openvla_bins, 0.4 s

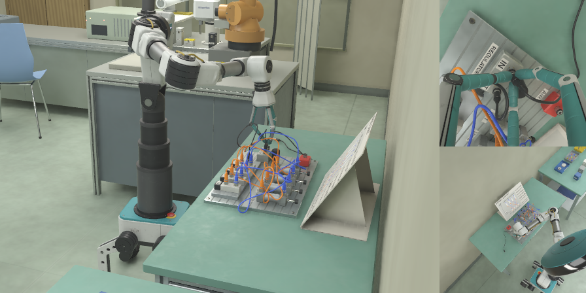R 184 -21 2057, 12 93 35, 98 -5 -21, 6, tips 0 -7 197, 9 5 199, -8 6 199. Base. Camera 787, 3 -93 -36

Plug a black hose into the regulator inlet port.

127 133 130 128 128 127 25 128 128 128 127 128 127 129 128 128 128 128 128
